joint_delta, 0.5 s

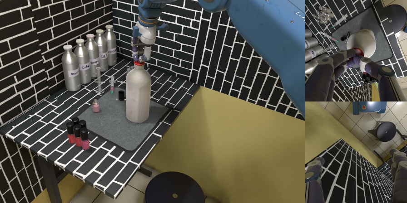R joints 158 0 92 0 -65 -90, 549 -225 443, 0 0 -100, 0 100 0, 126, tips 0 -75 146, 12 74 147, -12 74 147. L joints 115 12 49 -7 -52 3, 745 352 269, 23 5 -97, -95 -19 -23, 0, tips 0 4 143, 12 -8 147, -12 -8 147. Torso joints 842. Camera -39 563 703, 75 -26 -61, -28 -96 7

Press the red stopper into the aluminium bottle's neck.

R495498494502498500500 L483501489504504496500t500500500i500501499m500499499
